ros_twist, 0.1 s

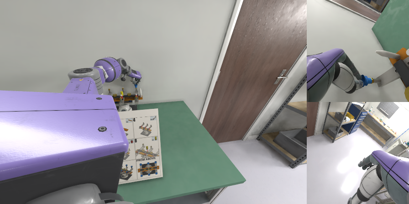R 380 -439 475, 0 0 -100, 98 -18 0, 96, tips 15 -12 123, 21 106 124, 4 106 125, -13 107 122. L 353 832 219, 7 56 -83, -100 9 -3, 0, tips 14 -38 123, 17 -53 124, 6 -44 73, -10 -40 66. Base. Head 63 32. Camera 127 79 516, 39 76 -52, 89 -45 0

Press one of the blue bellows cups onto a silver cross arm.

right_twist: {linear: {x: 0.000, y: 0.000, z: 0.000}, angular: {x: 0.00, y: 0.00, z: 0.00}}
right_gripper: {position: 0.096}
right_thumb: {thumb_x: 0.000, thumb_y: 0.000, thumb_z: 0.000}
right_index: {index_x: 0.000, index_y: 0.000, index_z: 0.000}
right_middle: {middle_x: 0.000, middle_y: 0.000, middle_z: 0.000}
right_ring: {ring_x: 0.000, ring_y: 0.000, ring_z: 0.000}
left_twist: {linear: {x: -0.001, y: -0.003, z: -0.028}, angular: {x: 0.00, y: 0.00, z: 0.00}}
left_gripper: {position: 0.000}
left_thumb: {thumb_x: 0.000, thumb_y: 0.000, thumb_z: 0.000}
left_index: {index_x: 0.000, index_y: 0.000, index_z: 0.000}
left_middle: {middle_x: 0.000, middle_y: 0.000, middle_z: 0.000}
left_ring: {ring_x: 0.000, ring_y: 0.000, ring_z: 0.000}
cmd_vel: {linear: {x: 0.000, y: 0.000}, angular: {z: 0.00}}
head: {pan: 0.00, tilt: 0.00}
